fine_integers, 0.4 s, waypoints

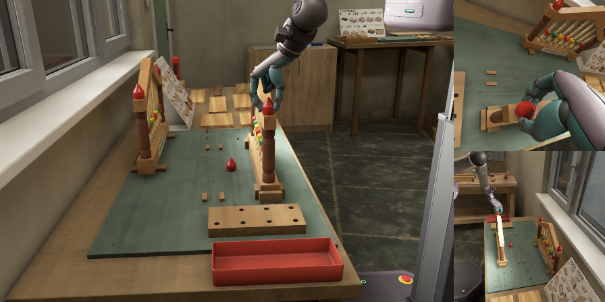R 454 27 264, -8 7 -99, 82 -56 -11, 22, tips 15 28 124, 24 66 125, 6 66 124, -10 41 57, -22 41 51. Base. Camera 583 987 510, -2 -94 -35, -100 3 -3
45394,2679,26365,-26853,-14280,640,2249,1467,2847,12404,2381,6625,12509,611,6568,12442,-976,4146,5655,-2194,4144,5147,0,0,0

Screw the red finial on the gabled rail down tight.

45263,2592,26403,-30360,786,18,779,1685,4731,11837,2234,5695,12255,539,5881,12215,-1076,4346,5555,-2136,4081,5205,1,-5,-2
